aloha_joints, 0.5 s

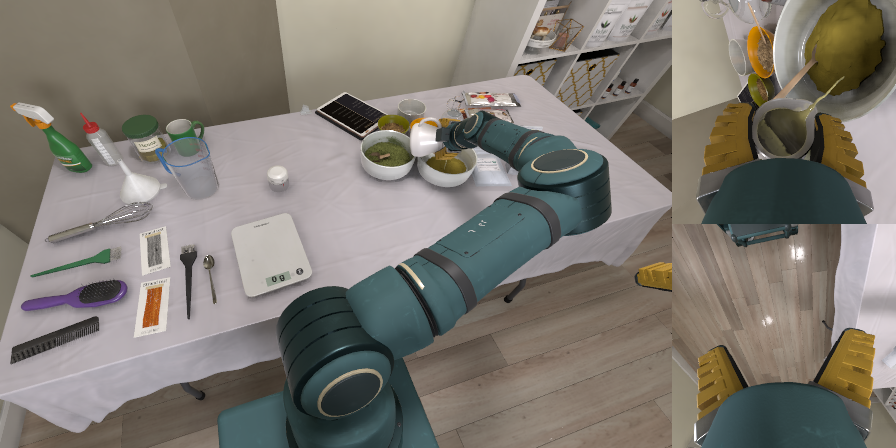R joints -44 32 -8 97 -13 64 44, 459 78 377, 0 0 -100, 0 100 0, 87. L joints 4 75 -78 75 -138 -20 -71, 535 696 148, 5 71 -70, -25 -67 -70, 58. Torso joints 104. Camera 32 71 752, 17 57 -80, 96 -29 0
[0.074, 1.303, -1.360, 1.303, -2.403, -0.348, -1.236, 0.67, -0.771, 0.551, -0.137, 1.696, -0.229, 1.124, 0.768, 1.00, 0.104]

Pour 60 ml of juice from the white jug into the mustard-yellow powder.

[0.052, 1.458, -1.518, 1.247, -2.459, -0.438, -1.122, 0.56, -0.770, 0.550, -0.137, 1.696, -0.229, 1.124, 0.768, 1.00, 0.104]
